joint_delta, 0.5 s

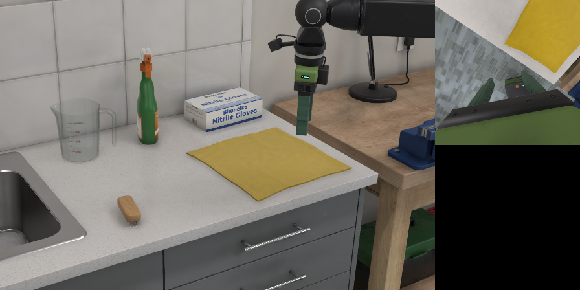R joints -9 157 -1 -90 8, 719 106 1137, 0 -2 -100, 2 -100 2, 72. Torso joints 893. Camera 572 1633 1777, 20 -89 -42, -97 -23 2

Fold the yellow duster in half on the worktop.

R513583480498471456
